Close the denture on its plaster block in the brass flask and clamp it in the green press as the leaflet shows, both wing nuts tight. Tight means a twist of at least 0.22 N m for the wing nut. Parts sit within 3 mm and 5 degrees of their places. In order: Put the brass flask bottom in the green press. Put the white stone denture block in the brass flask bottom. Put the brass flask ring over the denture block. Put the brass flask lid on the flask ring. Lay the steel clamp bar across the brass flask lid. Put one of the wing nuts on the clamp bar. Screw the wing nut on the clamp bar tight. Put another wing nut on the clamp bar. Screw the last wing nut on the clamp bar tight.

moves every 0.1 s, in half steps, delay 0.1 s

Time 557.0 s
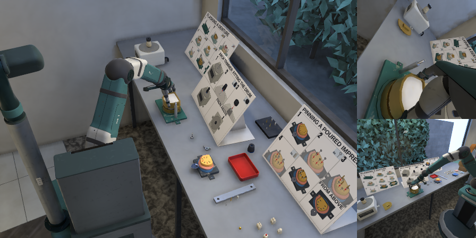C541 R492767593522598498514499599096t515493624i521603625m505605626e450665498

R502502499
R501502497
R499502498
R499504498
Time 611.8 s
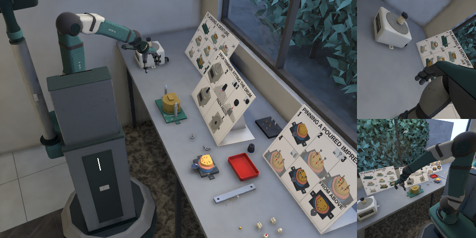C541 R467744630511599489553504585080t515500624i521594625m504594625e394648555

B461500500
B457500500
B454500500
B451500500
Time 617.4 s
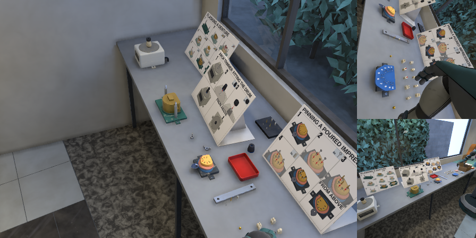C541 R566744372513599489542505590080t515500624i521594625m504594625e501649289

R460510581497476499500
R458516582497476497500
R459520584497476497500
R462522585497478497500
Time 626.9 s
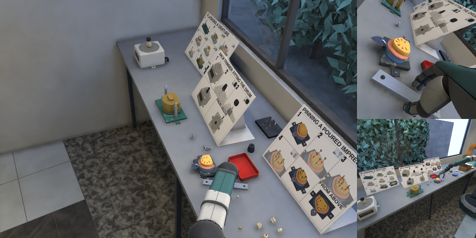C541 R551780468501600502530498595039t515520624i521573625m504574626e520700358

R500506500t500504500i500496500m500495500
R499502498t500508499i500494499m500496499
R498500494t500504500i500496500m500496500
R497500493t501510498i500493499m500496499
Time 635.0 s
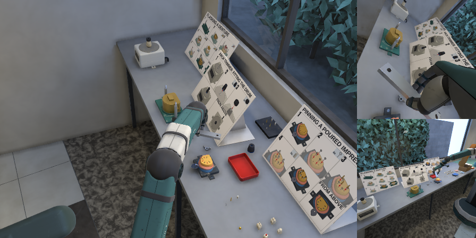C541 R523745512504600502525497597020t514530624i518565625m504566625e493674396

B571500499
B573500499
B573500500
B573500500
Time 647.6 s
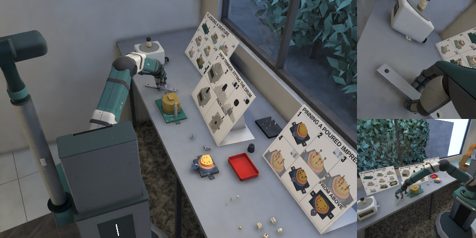C541 R476782640500600500531500595026t515526624i521567625m504567625e447687538

Rt500504500i500501500m500500499
R499504498t500502500i500499500m500499500
Rt500508498i499494499m500496499
R500506500t501514496i499489497m500493498
Rt501515495i499489496m500493497
Rt502516495i500489496m501492497
Ri500489497
hold
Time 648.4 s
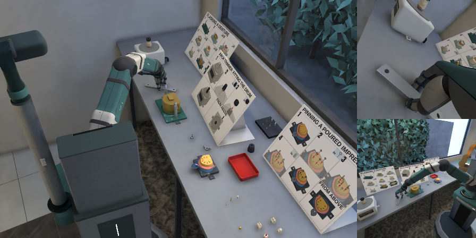C541 R476782640500600500531500595021t515528624i521564625m504565625e447686538

Rt501516496m500493498
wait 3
R500500500
R500496500
R500494500
R500490500
R500486500
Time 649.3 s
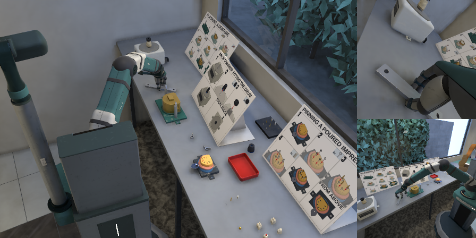C541 R476782640500600500531500595021t515528624i521564625m504564625e447686538

R500482500
R499476498
R499462498
R502448499
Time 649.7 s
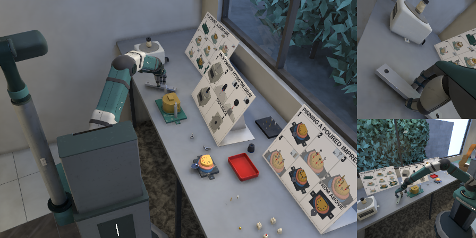C541 R476778640500600500531500595021t515528624i521564625m504564625e447685537

R500438500
R499436498
R497436499
R500436500
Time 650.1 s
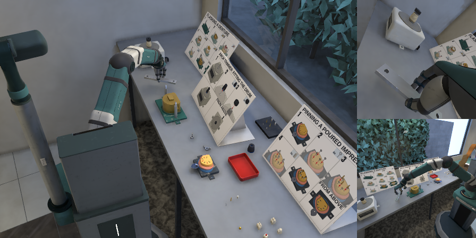C541 R476765640500600500531500595021t515528624i521564625m504564625e446680534

R502438499
R503438492
R503442486
R501450485500502500500
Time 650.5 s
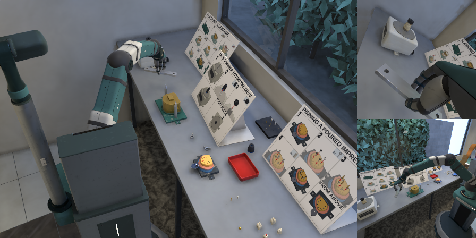C541 R477752639500600500531500595021t515528624i521564625m504564625e445676530

R500462487
R502476493
R501490497
hold
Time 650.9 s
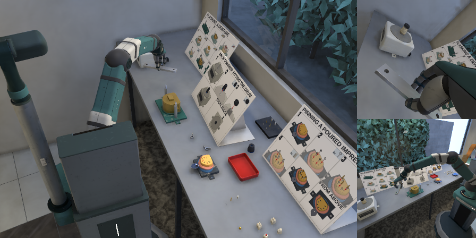C541 R477746637500600500532499595021t515528624i521564625m504564625e444672527

hold
R506496476500502500500
R513496450500504500500
R520496428500508500500
R524496416498510501500
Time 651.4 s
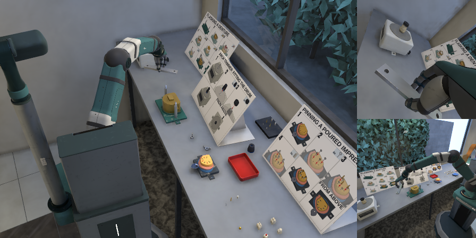C541 R478746632500600500533499594021t515528624i521564625m504564625e444669523

R526496411498510501500
R528494410500510500500
R530496410500512500500
R530498410498512501500
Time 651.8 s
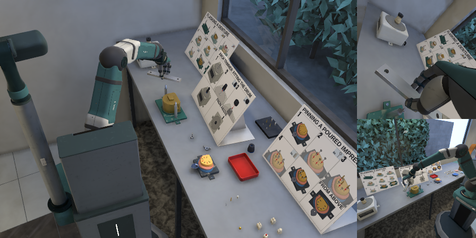C541 R484746613500600501540499592021t515528624i521564625m504564625e443660510

R531498407498512501500
R530496405498514501500
R531496407498514501500
R534496408498514501500
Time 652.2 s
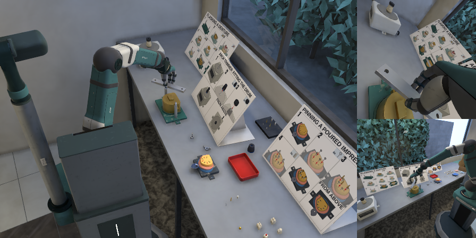C541 R490746593500600501549499587021t515528624i521564625m504564625e440654497

R535496412498516501500
R535496412498516501500
R536496409498518501500
R536496409500518500500
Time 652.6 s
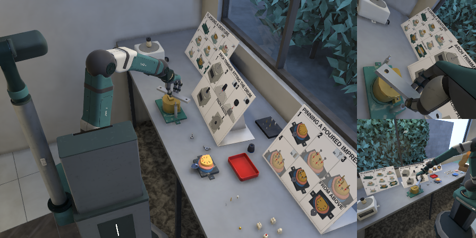C541 R496746574500600500559500581021t515528624i521564625m504564625e437650487

R534498410500520500500
R534500410498520501500
R538500409498520501500
R542498407497522499500
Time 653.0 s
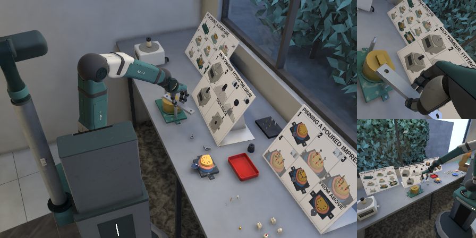C541 R503746555500600501571500571021t515528624i521564625m504564625e432649478

R543498409499524498500
R541500410500524500500
R539500406498524501500
R541498405498524501500
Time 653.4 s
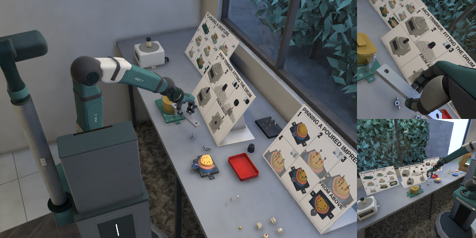C541 R511747537500600501582499558021t515528624i521564625m504564625e428648473

R541502405497526499500
R543504409499526498500
R537502422498522501500
R528498438498516501500
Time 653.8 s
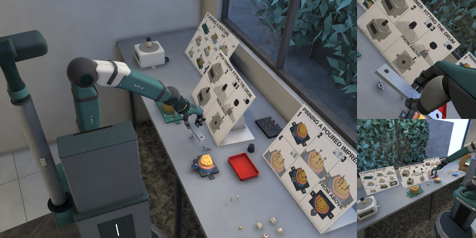C541 R519747518500600501591499541021t515528624i521564625m504564625e426648471

R516496462
R506496483499504498500
hold
hold
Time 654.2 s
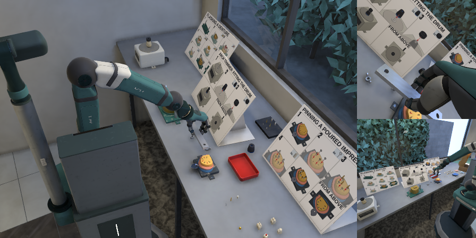C541 R522748510500600500594500534021t515528624i521564625m504564625e426648471

Rt502517495i499490497
hold
B503500500
B510500500
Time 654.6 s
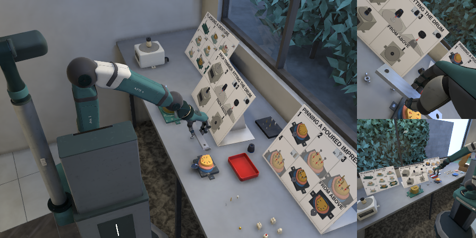C541 R523748510500600500594500534021t516528624i521564625m504564625e426648471

B521500500
B532500500
B542500500
B550500501
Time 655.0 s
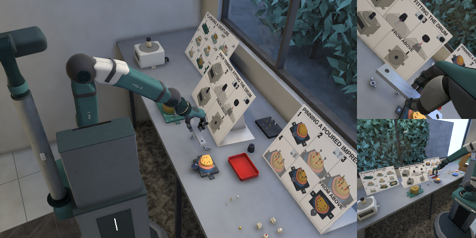C541 R520748517500600500594500534021t516528624i521564625m504564625e424648479

B556500501
B561500501
B565500500
B567500500
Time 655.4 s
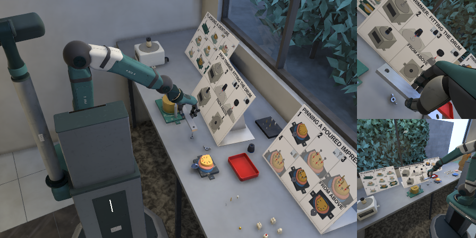C541 R511748540500600500594500534021t516528624i521564625m504564625e415648501

B566500501
B562500501
B558500501
B552500500
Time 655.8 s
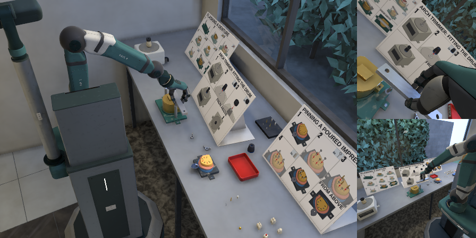C541 R501748567500600500594500534021t516528624i521564625m504564625e405648528

B544500500
B535500500
B525500501
B514500500
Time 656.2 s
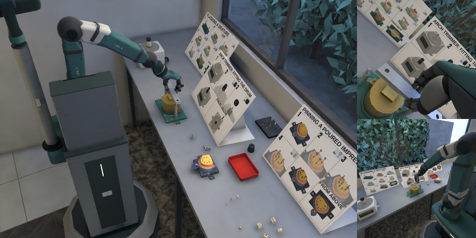C541 R494748586500600500594500534021t516528624i521564625m504564625e398648547

hold
hold
hold
hold
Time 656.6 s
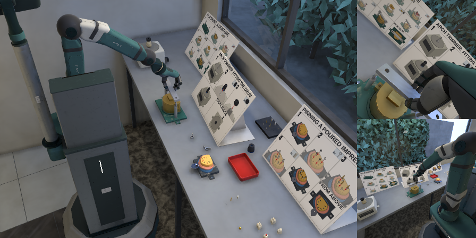C541 R493748589500600500594500534021t516528624i521564625m504564625e397648550

R499500503t500517495i500490497m500494498
R500504504
R498510507501498502500
R497512510
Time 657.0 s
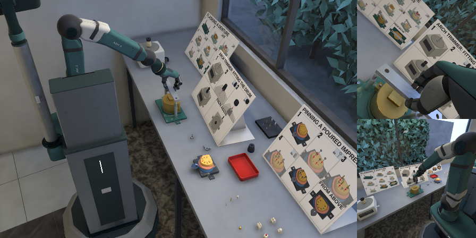C541 R493748589500600501594500534021t515528624i521564625m504564626e397648550

R498514511
R498512511500498500500
R497510510
R498508507500498500500
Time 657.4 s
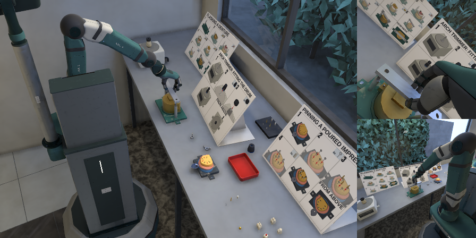C541 R492752591499600501593500536021t515528624i521564625m504564626e400648551

hold
hold
hold
R498498501
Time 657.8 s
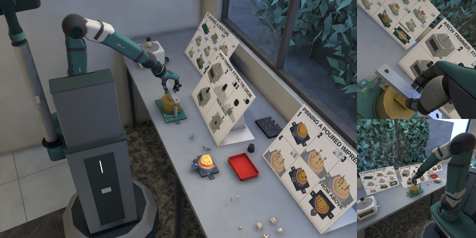C541 R492753592499600501593501536021t515528624i521564625m504565626e401648552

R496498500
R493498498
R493498498
R497500499
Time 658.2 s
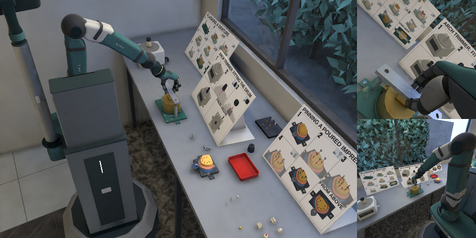C541 R491753592499600501593500536021t515528624i521564625m504565626e400648551

R500502500
R500502500
R500502500
hold
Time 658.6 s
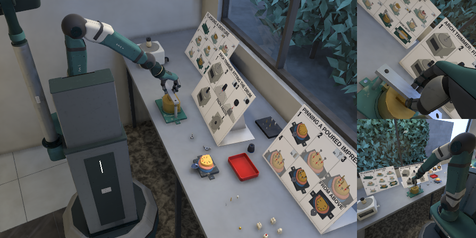C541 R491754592499600501593501536021t515528624i521564625m504565626e401648552

hold
R502498499
R504498500
hold
hold
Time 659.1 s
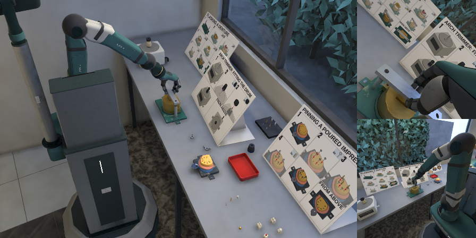C541 R491755592499600501593501536021t515528624i521564625m504564626e401648552

R500496500
hold
hold
hold
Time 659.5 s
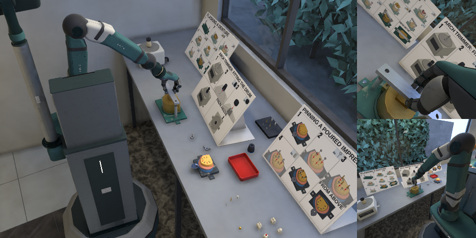C541 R492755592499600501593500536021t515528624i521564625m504564626e402648552

R500498500
hold
R501498502
R501500502
hold
R500502500
R500502500
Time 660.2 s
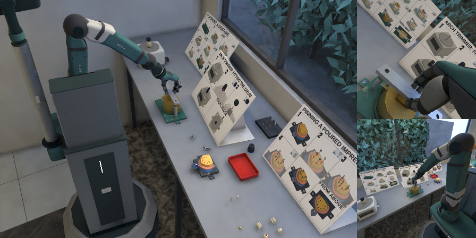C541 R492755592499600501593500536021t515528624i521564625m504564626e402649552

R500502500
R498504501
R498506501
R498506501
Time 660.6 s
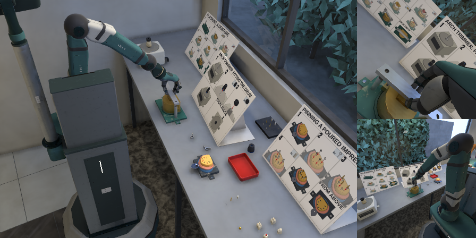C541 R492756592499600501593500536021t515528624i521564625m504564626e403649552

R498504501
R500504500
R500504500
R500504500
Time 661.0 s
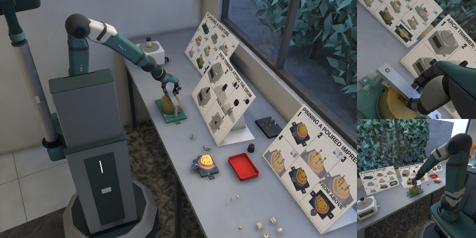C541 R492758592499600501593500536021t515528624i521564625m504564626e404649553

R498504501
R500502500
R500502500
hold
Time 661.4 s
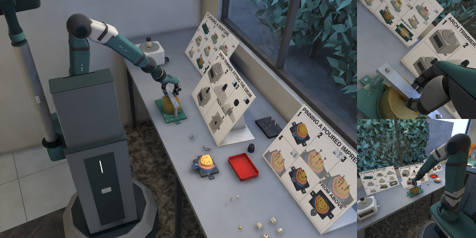C541 R492759592499600501593501536021t515528624i521564625m504564626e405649553

hold
R500498500
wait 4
R500500500
hold
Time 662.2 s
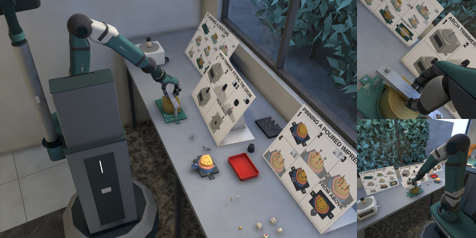C541 R492760592499600501593500536021t515528624i521564625m504564626e405649553

R497502499
R497502499
hold
R500504500
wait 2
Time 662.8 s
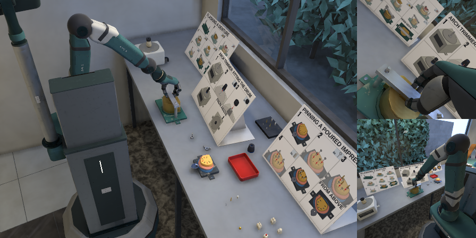C541 R492760592499600501593500536021t515528624i521564625m504564625e406649554

Rt501513496i500493498m500495498
Rt500504499i500498499m500498499
Rt500499500i500501500m500501500
R498502501t500497500i500503500m500503500
Rt500495500i500505500m500505500
Rt500488500i500513500m500513500
Rt500491500i500510500m500511500
R502496499t500495500m500506500
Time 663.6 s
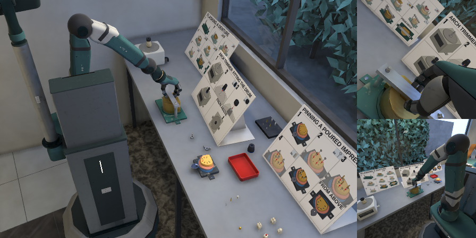C541 R492761592499600501593500536034t515522624i521571625m504571625e406649554

R502488499
R499480498
R500472496499500498500
R505468492
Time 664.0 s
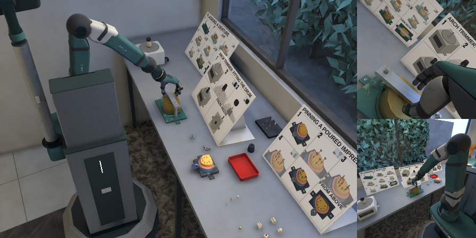C541 R492758592499600501593500536045t515517624i521577625m504577625e404649553

R509470484500504500500
R511472479500506500500
R509478479500506500500
R508486482500504500500
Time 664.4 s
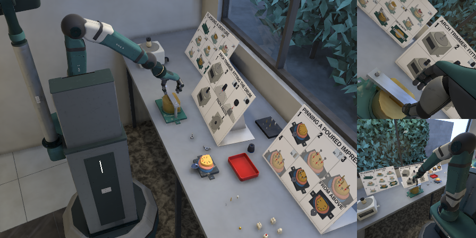C541 R493752589500600500594500534045t515517624i521577625m504577625e400648551

R507492489
hold
R501500497500500500500
hold
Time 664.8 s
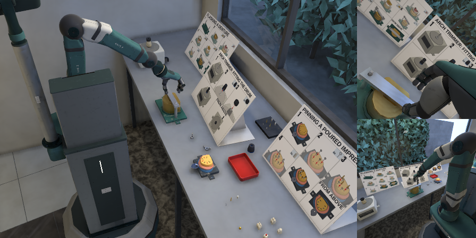C541 R494750587500600500595500532045t515517624i521577625m504577625e399648551

R500500500
Rt500497501i499504501m500496498
Rt500488502i498514502m501480487
Rt500479500i496521500m501472471
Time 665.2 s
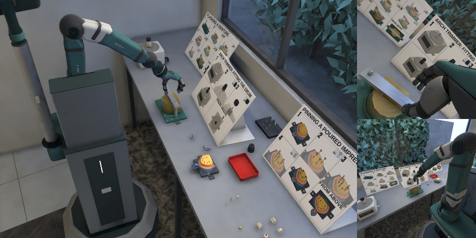C541 R495750587500600500595500532047t515515625i521580626m504574624e399648551

Rt500476498i495522498m502473458
Rt500482497i496515497m501487464
Rm500496480
Rt500497499m501498493
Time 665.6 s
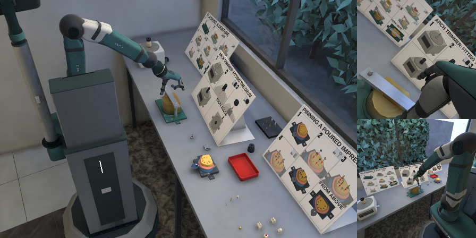C541 R495750587500600500595500532070t515489623i516605624m506544579e399648551

Rm501500497
R501500497t500505501i500495501m501500498
R505500485500504500500t500516501i500488501
R509500473500508500500t500516501i500487501
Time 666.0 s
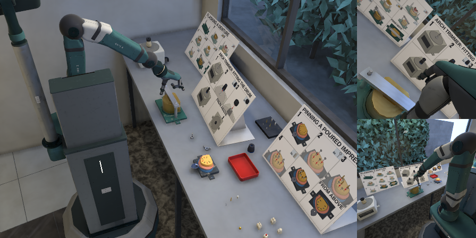C541 R495750586500600500595500532066t515491624i515601625m506544574e399648551

R515500460500512500500t500513500
R518500451500514500500t500512500i500491499
R522500445500516500500t500514500i500490500
R523500442500514500500t500513500i500489500
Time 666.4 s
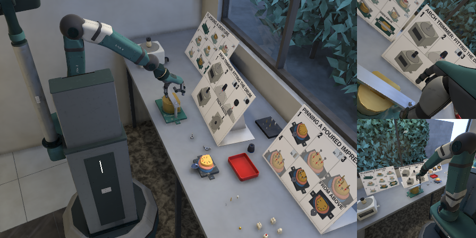C541 R498750578500600500597500523041t515509624i515586625m506544574e399648550

R523500442498514501500t500511500i500488500
R521500443500514500500t500509500i500488500
R522500445499514498500t500499500i500498500
R523502447499514498500t500506499i500493499m500500498
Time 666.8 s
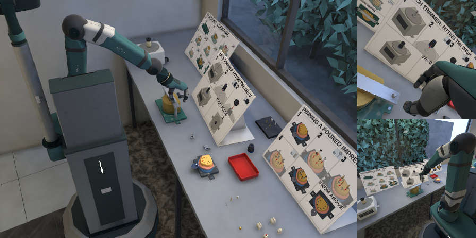C541 R503750566500600500599500512020t515523624i515572626m506543574e402648550

R523510447500514500500t500500499i500497500m499500500
R523518448498512501500t500507499i500491499m500500499
R524522450498510501500t500501500i500499500m500500501
R522526455500510500500t500504500i500496499
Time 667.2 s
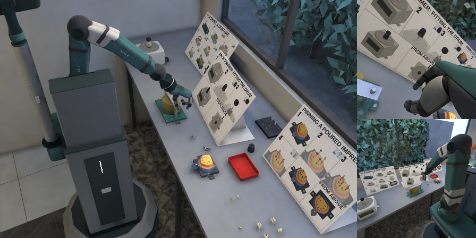C541 R508753556500600500600500502014t515526624i516567625m506543573e407649550

R517524466499508498500t500499501i500502501
R510514481
hold
R499500498500500500500
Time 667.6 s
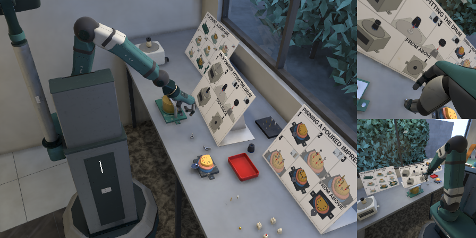C541 R511757550500600500600500498016t515525624i516568626m506543574e413650549

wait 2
B500500499
B500500489
B500500471
B500500456
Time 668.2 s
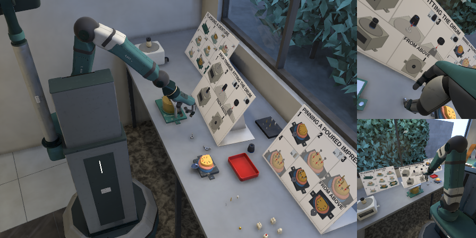C541 R511757547500600500600500495016t515525625i516568626m506543574e413650549

B500500452
B500500459
B500500475
hold
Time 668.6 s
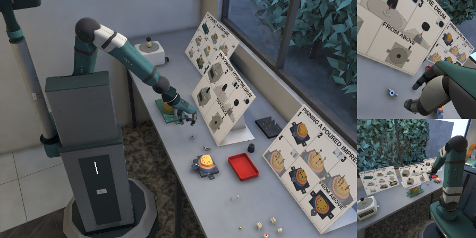C541 R512757533500600500598500482016t515525625i516568626m506543574e415650547

hold
hold
R507510508500498500500 B500500500
R515520516500496500500
